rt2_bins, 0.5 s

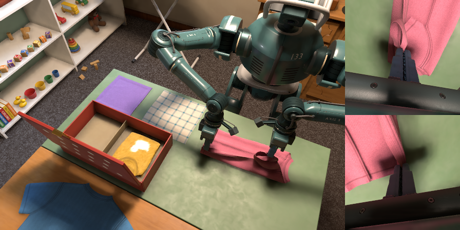R 455 -145 48, 26 0 -97, 97 -1 26, 3. L 418 85 97, 21 0 -98, -98 1 -21, 2. Base. Camera 994 -45 946, -55 -25 -79, -40 92 -1

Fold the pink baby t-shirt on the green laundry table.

0 122 128 122 128 118 128 255 106 129 107 127 119 128 255 128 128 128
